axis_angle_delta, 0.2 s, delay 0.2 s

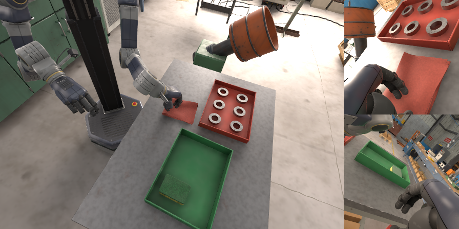R 479 -68 983, 30 17 -94, 82 47 34, 28, tips 15 26 124, 23 68 125, 7 68 125, -10 40 66, -21 39 59. L 496 254 880, -1 2 -100, 22 -98 -2, 27, tips 15 -26 124, 24 -68 125, 6 -68 125, -10 -40 66, -21 -39 59. Camera 924 19 1511, -50 28 -82, 40 92 7

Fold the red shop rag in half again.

right position: 0.0 0.1 0.0; gripper: 2.7; thumb: 0.0 0.0 0.0; index: 0.0 0.1 0.0; middle: 0.0 0.0 0.0; ring: 0.0 0.0 0.0; little: 0.0 0.0 0.0
left position: 1.1 0.8 -0.5; rotation: -0.54 0.04 0.84 0.3; gripper: 2.7; thumb: 0.0 0.0 0.0; index: 0.0 -0.1 0.0; ring: 0.0 0.0 -0.1; little: 0.1 0.0 -0.1
